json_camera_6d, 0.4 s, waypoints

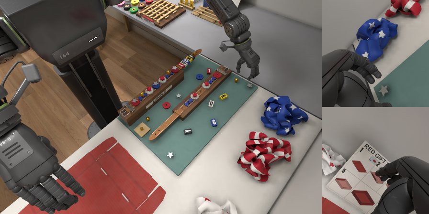R -167 111 334, 9 55 83, 67 59 -46, 81, tips 13 -10 103, 18 89 104, 3 89 105, -11 90 102, -24 88 86. L 355 -141 822, 8 55 83, -68 -58 45, 40, tips 13 -13 104, 20 -66 106, 5 -65 105, -9 -34 56, -18 -33 49. Base. Camera 723, -9 -55 -83
{"right": {"position": [-0.167, 0.111, 0.334], "rotation": [0.739, -0.595, 0.316, 0.668, 0.585, -0.459], "gripper": 0.081, "thumb": [0.013, -0.010, 0.103], "index": [0.018, 0.089, 0.104], "middle": [0.003, 0.089, 0.105], "ring": [-0.011, 0.090, 0.102], "little": [-0.024, 0.088, 0.086]}, "left": {"position": [0.355, -0.141, 0.822], "rotation": [-0.726, 0.604, -0.330, -0.683, -0.576, 0.449], "gripper": 0.040, "thumb": [0.013, -0.013, 0.104], "index": [0.020, -0.066, 0.106], "middle": [0.005, -0.065, 0.105], "ring": [-0.009, -0.034, 0.056], "little": [-0.018, -0.033, 0.049]}, "base": [0.000, 0.000, 0.000]}

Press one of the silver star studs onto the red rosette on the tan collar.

{"right": {"position": [-0.168, 0.111, 0.333], "rotation": [0.739, -0.596, 0.315, 0.668, 0.585, -0.460], "gripper": 0.081, "thumb": [0.013, -0.010, 0.103], "index": [0.018, 0.089, 0.104], "middle": [0.003, 0.089, 0.105], "ring": [-0.011, 0.090, 0.102], "little": [-0.024, 0.088, 0.086]}, "left": {"position": [0.393, -0.123, 0.826], "rotation": [-0.726, 0.608, -0.322, -0.681, -0.572, 0.458], "gripper": 0.040, "thumb": [0.013, -0.013, 0.104], "index": [0.020, -0.065, 0.106], "middle": [0.005, -0.065, 0.105], "ring": [-0.009, -0.034, 0.055], "little": [-0.018, -0.033, 0.050]}, "base": [0.000, 0.000, 0.000]}
